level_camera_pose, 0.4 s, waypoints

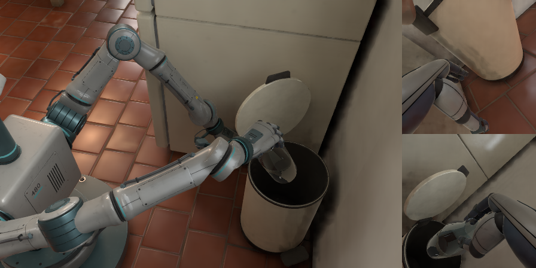R 161 748 601, 40 87 28, 57 -47 67, 32, tips 14 22 121, 21 67 123, 4 71 123, -13 63 119, -28 66 108. L 99 1076 806, 0 100 0, -96 0 26, 93, tips 15 10 122, 21 -103 119, 4 -105 123, -13 -106 119, -28 -102 98. Camera 1284, 0 76 65, 100 0 0
R540687400540587528557453567032t500500500i500500500m500500500r500500500l500500500 L525769452500600500404500526093t500500500i500500500m500500500r500500500l500500500

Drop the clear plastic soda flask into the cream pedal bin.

R547710406542588522561454564017t503538484i499478493m500482493r501497499
